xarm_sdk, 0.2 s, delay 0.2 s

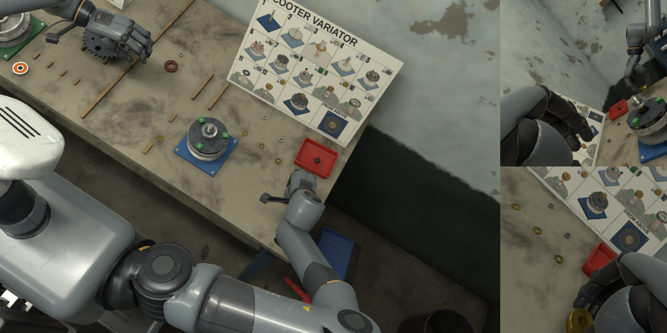R 494 -328 49, 0 0 -100, 98 19 0, 25, tips 17 26 124, 25 67 124, 6 66 125, -13 42 57. L 519 190 186, 16 -51 -84, -25 81 -54, 31, tips 17 -23 123, 26 -70 124, 6 -71 125, -15 -71 121. Base. Camera 23 -277 1106, 41 7 -91, 52 -84 17
right.set_servo_cartesian([494.1, -328.1, 48.6, -180.0, 0.0, 100.9])
right.set_gripper_position(218)
right.move_thumb(16.7, 25.5, 123.6)
right.move_index(25.3, 67.0, 124.4)
right.move_middle(5.6, 66.3, 124.8)
right.move_ring(-13.4, 41.7, 56.6)
left.set_servo_cartesian([519.2, 189.6, 185.9, -147.5, 0.1, -162.8])
left.set_gripper_position(276)
left.move_thumb(16.8, -22.8, 123.5)
left.move_index(25.7, -70.4, 124.4)
left.move_middle(5.6, -70.6, 124.8)
left.move_ring(-14.7, -71.1, 121.1)
base.move(0.0, 0.0, 0.0)

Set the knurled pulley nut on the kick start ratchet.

right.set_servo_cartesian([494.3, -308.4, 87.5, -180.1, 0.0, 112.1])
right.set_gripper_position(87)
right.move_thumb(18.0, 39.1, 120.5)
right.move_index(24.3, 60.1, 122.7)
right.move_middle(5.6, 59.4, 122.6)
right.move_ring(-13.4, 43.1, 56.1)
left.set_servo_cartesian([519.1, 189.8, 185.9, -147.4, 0.1, -162.8])
left.set_gripper_position(272)
left.move_thumb(16.7, -22.8, 123.5)
left.move_index(25.8, -69.8, 124.3)
left.move_middle(5.6, -70.4, 124.8)
left.move_ring(-15.1, -71.0, 121.1)
